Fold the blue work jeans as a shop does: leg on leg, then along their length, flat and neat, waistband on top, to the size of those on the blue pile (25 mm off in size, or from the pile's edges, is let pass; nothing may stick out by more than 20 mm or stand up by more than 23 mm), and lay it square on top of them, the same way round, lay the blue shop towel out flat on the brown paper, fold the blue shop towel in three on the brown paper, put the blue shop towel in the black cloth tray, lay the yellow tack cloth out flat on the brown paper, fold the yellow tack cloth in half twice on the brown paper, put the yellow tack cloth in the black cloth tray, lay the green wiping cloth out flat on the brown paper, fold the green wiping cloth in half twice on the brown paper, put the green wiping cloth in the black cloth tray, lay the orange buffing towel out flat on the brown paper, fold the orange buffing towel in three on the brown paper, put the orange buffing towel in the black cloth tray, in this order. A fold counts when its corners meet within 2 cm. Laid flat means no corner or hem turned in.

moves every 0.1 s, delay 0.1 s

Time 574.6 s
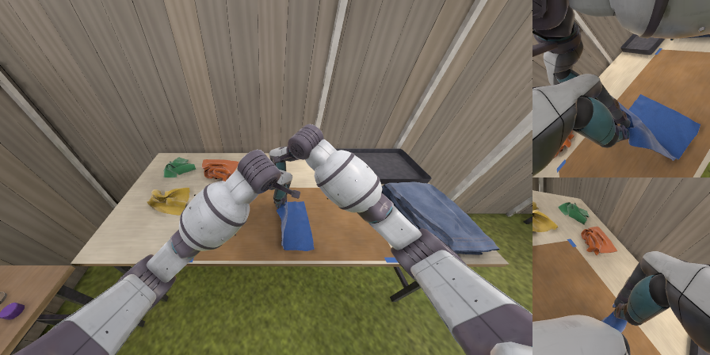C542 R511628396499600501458499591000t519544654i526560654m506561653e603619304 L512627361500600501458501409000t521456654i531438655m506440653e415638296 E500542

R518512500 L519512500
R519510500 L519510500
R518511500 L517510500
R516512500 L516512499
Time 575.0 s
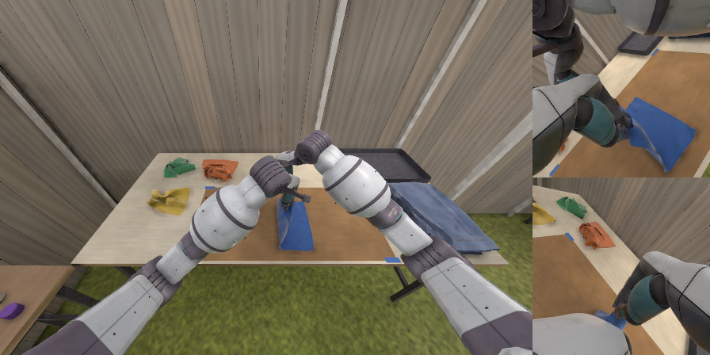C542 R519633396499600501458499591000t519544654i526560654m506561653e608620300 L519632361500600501457500409000t521456654i531438655m506440653e420640295 E500542

R516512500 L516512499
R515513500 L516512500
R515514500 L515514500
R514514500 L514515500
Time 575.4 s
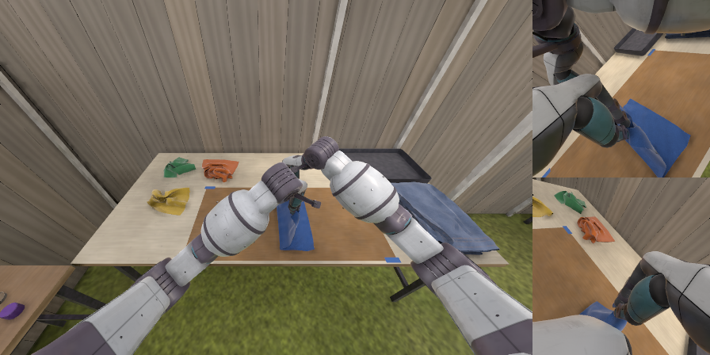C542 R526638396499600501458499591000t519544654i526560654m506561653e613621295 L526638361500600501458500409000t521456654i531438655m506440653e425642295 E500542

R514515500 L513515500e505502498
R514515500 L513514500e499497504
R514514500 L513514500e495493509
R513516500 L514515500
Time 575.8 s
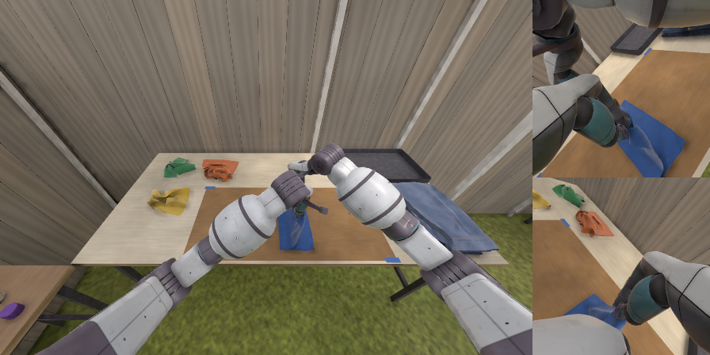C542 R532645396499600501458499591000t519544654i526560654m506561653e616622290 L532644361500600501458501409000t521456654i531438655m506440653e427642295 E500542

R513515501 L514516500
R514515500 L515515500
R515515499 L514515500
R514515499 L513515500e506502498
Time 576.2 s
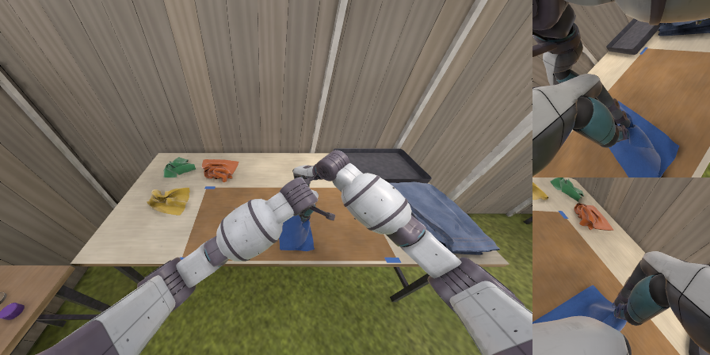C542 R538651396499600501458499591000t519544654i526560654m506561653e619623286 L539651361500600501457500409000t521456654i531438655m506440653e429642295 E500542

R513514500 L513515499
R513515500 L513515500
R513516500 L513516500
R513514500 L512514500
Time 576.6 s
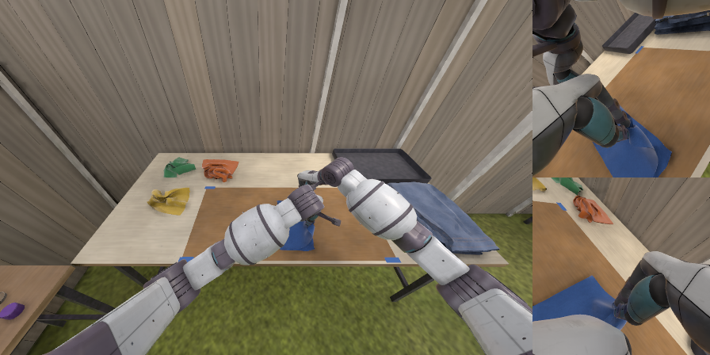C542 R544658396499600501458499591000t519544654i526560654m506561653e622624282 L544658361500600500458500409000t521456654i531438655m506440653e433643294 E500542

R508508500 L508508500
L503503500
hold
hold
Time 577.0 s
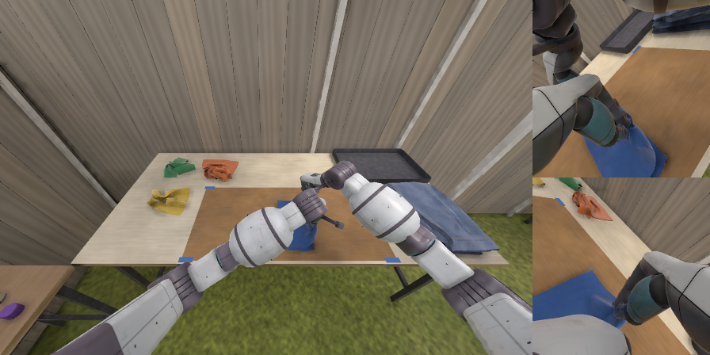C542 R547661396499600501458499591000t519544654i526560654m506561653e624624280 L547661361500600501457501410000t521456654i531438655m506440653e435644293 E500542

R500501500
hold
hold
hold
